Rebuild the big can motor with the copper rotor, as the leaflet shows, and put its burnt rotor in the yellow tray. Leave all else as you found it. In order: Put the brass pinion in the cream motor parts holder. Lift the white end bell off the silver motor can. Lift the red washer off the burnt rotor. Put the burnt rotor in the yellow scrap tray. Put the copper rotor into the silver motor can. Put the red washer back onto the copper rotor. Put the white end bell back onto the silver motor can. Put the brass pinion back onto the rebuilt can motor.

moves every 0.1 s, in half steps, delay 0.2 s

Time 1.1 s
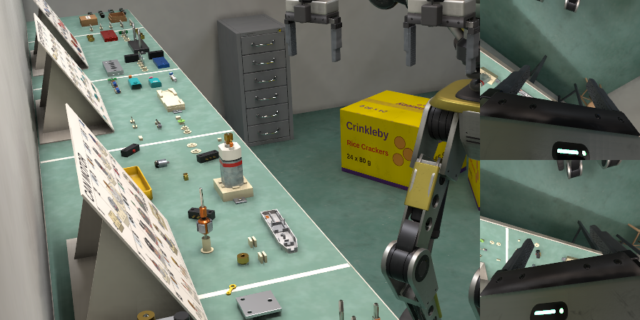C522 R534612663500600500574500433110e528540733 L586603590500600500575500433110e654550566

hold
B504500500
B516500500
B531500500
B545500501
B554500501
B558500501
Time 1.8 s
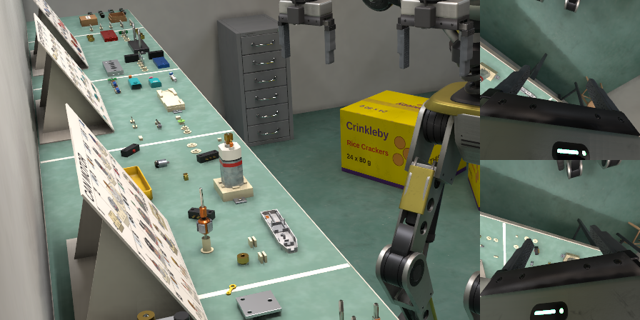C522 R528612656500600500574500433110e524540728 L580603583500600500575500433110e650550561

B557500500
B551500500
B541500500
B527500501
B512500500
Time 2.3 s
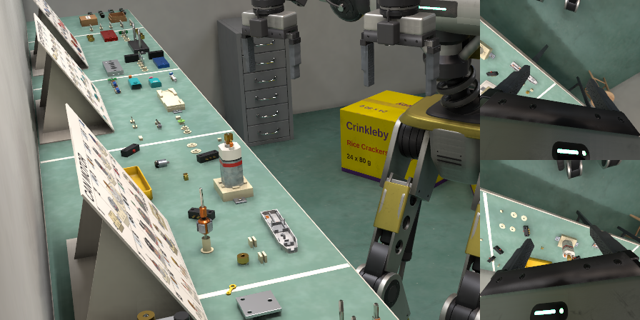C522 R508612634500600500574500433110e504540706 L560603561500600500575500433110e631550539

B503500494
B504500481
B509500467
R497502499 B515499454
L497500499 B519499443
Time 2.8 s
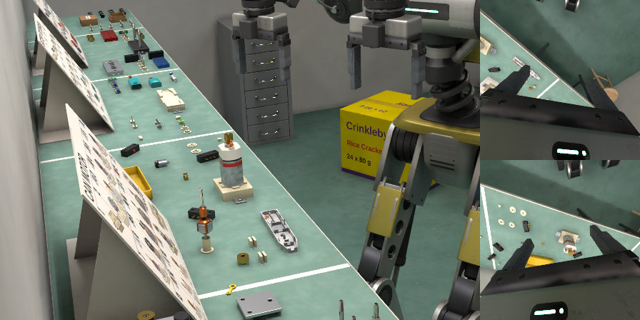C522 R504612633500600500572500431110e500540702 L554603558500600500572500431110e623550533

R499500503 L497500502 B521499434
B522499429
B523499426
B523498427
B522498430
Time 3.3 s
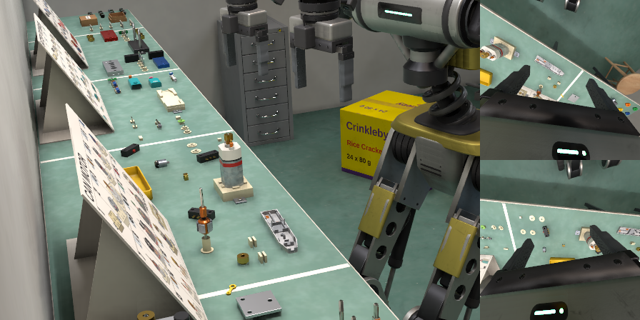C522 R496612650500600500554500416110e508541717 L526603566500600500554500416110e590550525

B520499436
B517499445
B513499456
L502500499 B509500469
R500500500 B505500484
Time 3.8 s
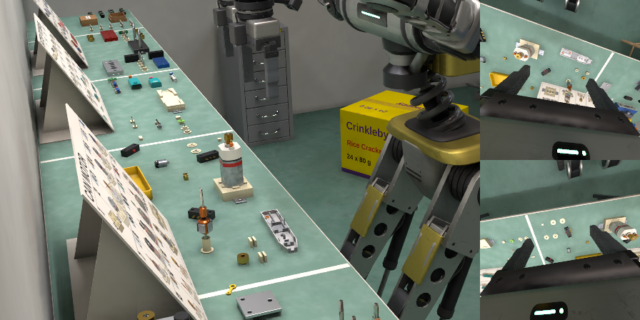C522 R492612669500600500532500405110e520541732 L501603580500600500533500405110e552550526

R501498497 L502500496
hold
R500500500
hold
hold
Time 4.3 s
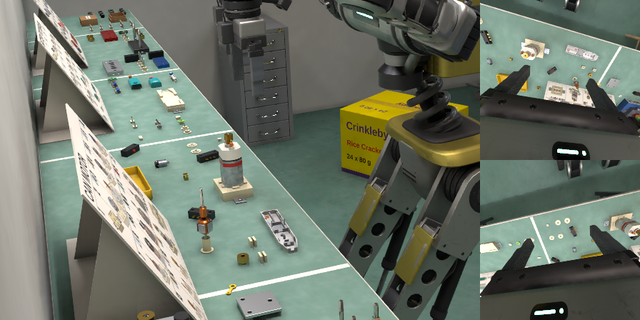C522 R491612672500600500528500404110e523540735 L497603582500600500529500404110e543550527

L496506486500500500492
L492512469500500500479
L488518453
L484520443500502500486
L479522439
L478524438500500500486
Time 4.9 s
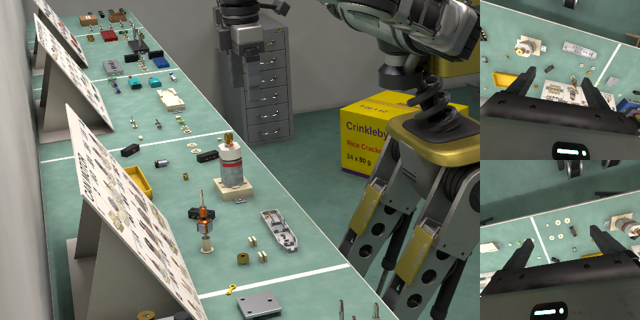C522 R491612672500600500528500404110e523540735 L496605577500600500529500404089e545552524

L479526435
L478524433500500500487
L478522438e511512488
L479520442498502501492
L484516451
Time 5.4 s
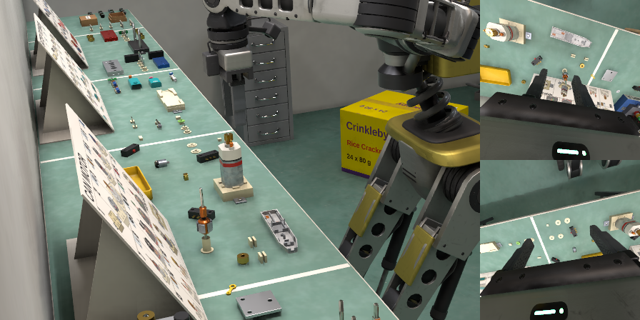C522 R491612672500600500528500404110e523540735 L490612559500600501528501404048e549559518

L488514460
L495508477
L498502494
hold
hold
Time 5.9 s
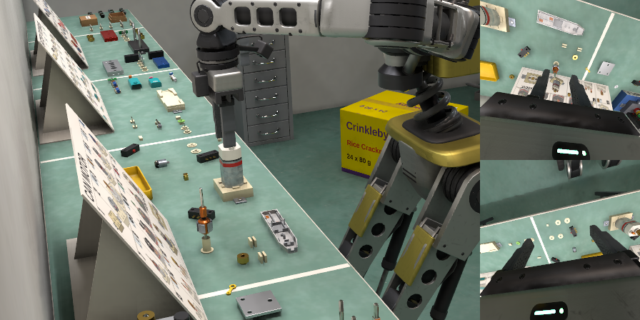C522 R491612672500600500528500404110e523541735 L486616547500600500527500404040e551562516

L500500500
hold
R499498498498504501500
R499496498497508499500
R496494498496510501500e501510509
R495490496494514502500
R495488496493520500500e502516513
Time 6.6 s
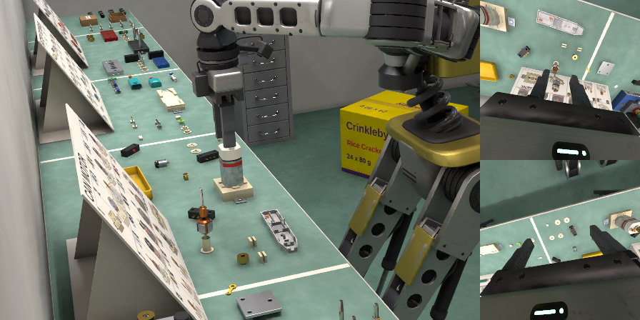C522 R491612672500600499525499403110e523541735 L486616548500600500527500404040e551561515

R492486496491524501500
R491486497488526500500e502524518
R491482497487530499500e503530522
R491480497486534500500e504532521
R491478497484538498500e507532522
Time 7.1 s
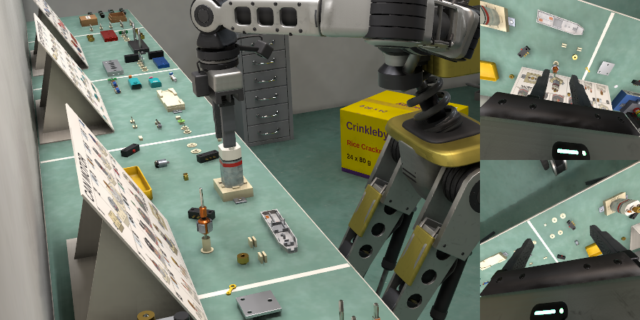C522 R489608671498599490504490401110e524545739 L486616547500600500527500404040e551561516

R489474498483540497500e507536522
R487472502481544496500
R486470504478548493500e509544525
R487468506477550491500
R488470510475554488500e509552525
